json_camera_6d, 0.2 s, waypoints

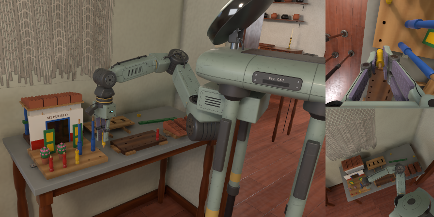R -242 115 1148, -8 94 33, -78 -27 57, 12. Base. Camera 590, 7 -94 -33
{"arm": {"position": [-0.242, 0.115, 1.148], "rotation": [-0.625, 0.206, -0.753, -0.776, -0.267, 0.571], "gripper": 0.012}, "base": [0.000, 0.000, 0.000]}

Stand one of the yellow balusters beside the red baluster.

{"arm": {"position": [-0.196, 0.097, 1.182], "rotation": [-0.659, 0.202, -0.725, -0.749, -0.271, 0.605], "gripper": 0.000}, "base": [0.000, 0.000, 0.000]}
